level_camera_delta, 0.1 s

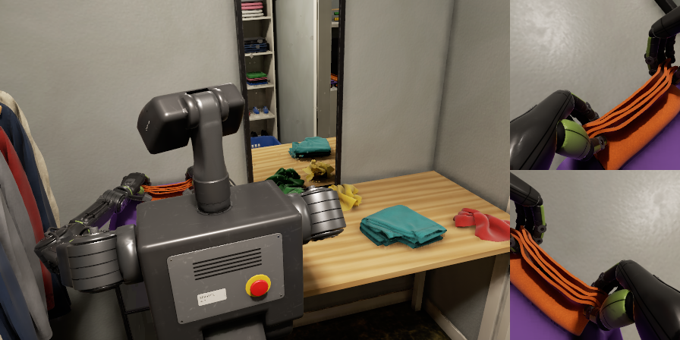R -281 620 1336, -38 71 60, -38 -71 60, 11, tips 16 33 125, 21 59 126, 3 58 125, -12 52 121, -27 54 109. L -442 618 1301, 10 71 70, -9 71 -70, 11, tips 16 -33 125, 21 -60 126, 4 -57 126, -13 -52 122, -27 -54 109. Base. Camera 1580, -2 40 92, 100 6 0

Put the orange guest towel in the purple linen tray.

R502513493498500499489t499504499i500497499m500499499r500501500l500500500 L501514493498500500489t499496499i500503499m500501499r500500500l500500500 B500500500
